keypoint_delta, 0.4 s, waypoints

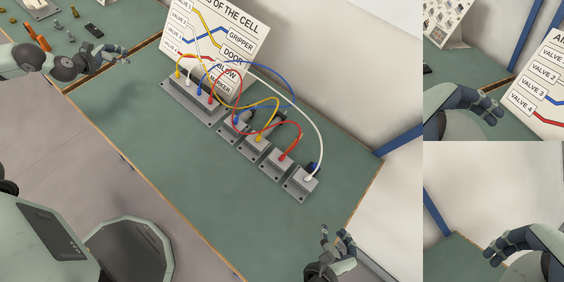R 334 568 53, 19 43 88, 95 13 -27, 30, tips 12 18 104, 20 61 105, 5 61 105, -8 34 56. L -251 571 596, 86 44 26, 35 -13 -93, 30, tips 13 -18 105, 20 -60 105, 5 -61 105, -8 -34 55. Base. Camera 738, 6 89 45, 100 -7 0

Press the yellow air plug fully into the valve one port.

done
